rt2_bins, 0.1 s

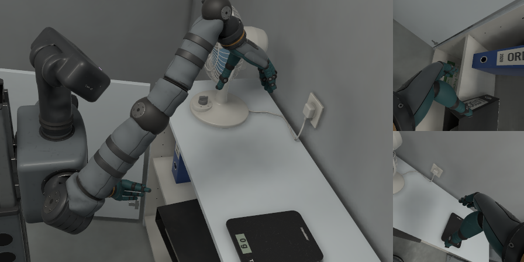R 483 -33 735, 0 0 -100, 100 0 0, 96, tips 15 -12 123, 21 106 124, 4 106 125, -13 107 122, -28 104 102. L 350 275 83, 97 -19 -17, -2 -75 66, 96, tips 15 13 123, 21 -106 124, 4 -107 125, -13 -107 121, -28 -105 102. Camera 35 -902 1340, 29 73 -62, 95 -27 13

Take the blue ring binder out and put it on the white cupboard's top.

0 128 128 128 128 128 128 0 128 128 128 128 128 128 128 128 128 128 128 128 128 128 128 136 138 131 143 127 130 0 128 128 128 128 128 128 128 128 128 128 128 128 128 128 128
